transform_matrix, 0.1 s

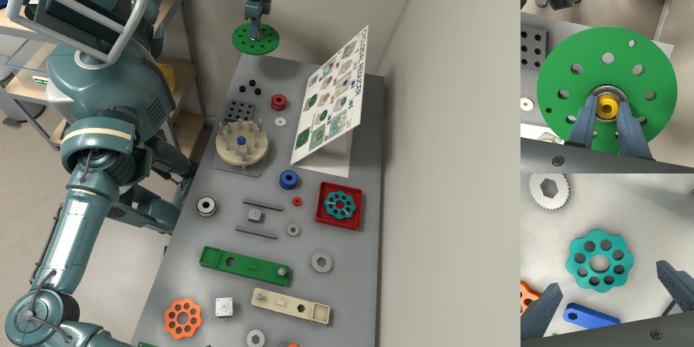R 262 -660 62, 0 0 -100, 34 -94 0, 110. L 416 332 205, 0 0 -100, 33 94 -1, 23. Base. Camera 330 -622 883, 7 50 -86, 100 -8 3
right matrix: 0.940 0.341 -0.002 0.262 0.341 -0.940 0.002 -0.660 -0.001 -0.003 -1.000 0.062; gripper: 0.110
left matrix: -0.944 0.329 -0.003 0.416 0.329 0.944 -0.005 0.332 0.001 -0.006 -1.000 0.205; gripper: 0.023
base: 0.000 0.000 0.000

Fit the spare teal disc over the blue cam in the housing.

right matrix: 0.979 0.203 -0.001 0.259 0.203 -0.979 0.002 -0.654 -0.001 -0.002 -1.000 0.062
left matrix: -0.944 0.329 -0.002 0.416 0.329 0.944 -0.005 0.332 0.001 -0.005 -1.000 0.206; gripper: 0.014
